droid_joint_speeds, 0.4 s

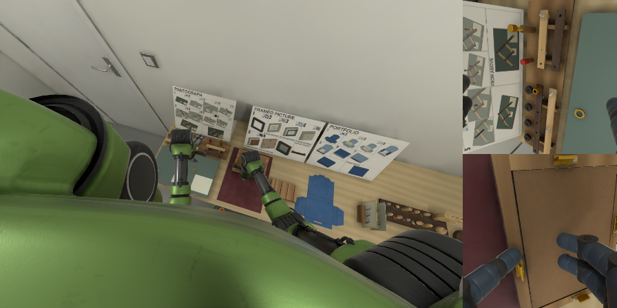R joints -39 3 76 12 -93 38, 399 24 68, 36 0 -93, 93 0 36, 34, tips 0 -26 146, 12 25 147, -12 24 147. L joints 21 -18 119 -3 -108 -22, 386 313 210, 53 -1 -85, -85 1 -53, 126, tips 0 75 145, 12 -74 147, -12 -74 147. Torso joints 818. Base. Camera 88 20 1017, 37 13 -92, 32 -95 0

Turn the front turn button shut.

[0.00, -0.01, 0.04, 0.00, -0.03, 0.01, 0.74, 0.000, 0.000, 0.000, 0.000, 0.000, 0.000, 0.000, 0.000, 0.000, 0.00, 0.00, -0.01, 0.00, 0.00, 0.00, 0.00, 0.000, 0.000, 0.000, 0.000, 0.000, 0.000, 0.000, 0.000, 0.000, 0.000, 0.000, 0.000, 0.000]
